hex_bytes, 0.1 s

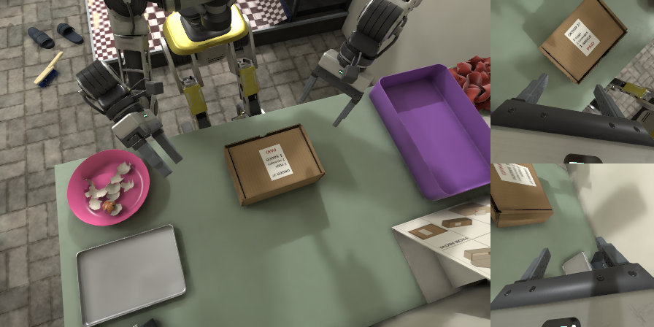R -135 518 192, 61 47 -64, -1 -80 -60, 88. L 204 522 338, -26 91 -33, -77 1 64, 88. Base. Camera 1498, 4 94 35, 100 -4 0

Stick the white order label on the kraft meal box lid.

80080080080080080032972D7A376B858833760329800800800
